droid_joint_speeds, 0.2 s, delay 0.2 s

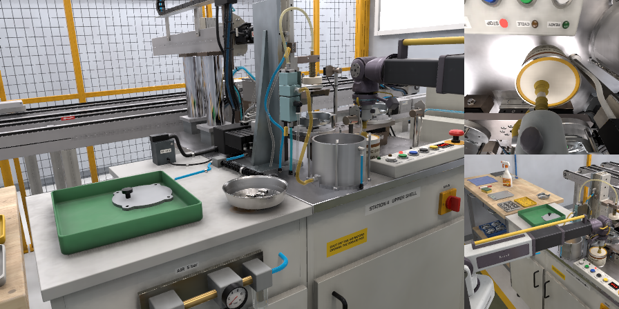R joints 54 91 139 148 0 -91 -23, 505 -616 77, 0 0 -100, 50 86 0, 0. Torso joints 630. Camera 577 538 338, 26 -93 -26, -96 -26 -6

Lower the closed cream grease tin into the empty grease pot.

[0.09, 0.11, 0.027, 0.026, 0.00, -0.11, -0.09, 1.00, 0.000]
